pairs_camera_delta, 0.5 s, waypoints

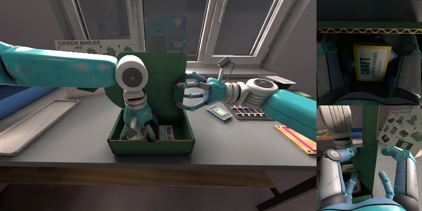R 73 -48 343, -98 -7 18, 16 20 97, 66, tips 0 -40 123, 40 0 123, 0 39 123, -43 0 123. L -60 100 366, 0 82 57, -70 41 -58, 126, tips 0 76 121, 76 0 121, 0 -76 121, -76 0 121. Base. Head 0 35. Camera 1042, 0 -82 -57

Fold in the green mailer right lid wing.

R: position x=+9 y=+1 z=-1 rotation rx=-0.1 ry=+0.0 rz=+0.0 grip=+1 thumb thumb_x=+0 thumb_y=+0 thumb_z=+0 index index_x=+0 index_y=+0 index_z=+0 middle middle_x=+0 middle_y=+0 middle_z=+0 ring ring_x=+4 ring_y=+0 ring_z=+0 | L: position x=-1 y=+7 z=+4 rotation rx=-0.1 ry=+0.2 rz=+0.0 grip=-2 thumb thumb_x=+0 thumb_y=-6 thumb_z=+3 index index_x=-2 index_y=+0 index_z=+1 middle middle_x=+0 middle_y=+3 middle_z=+1 ring ring_x=+7 ring_y=+0 ring_z=+3 | base forward=+0 left=+0 turn_left=+0.0
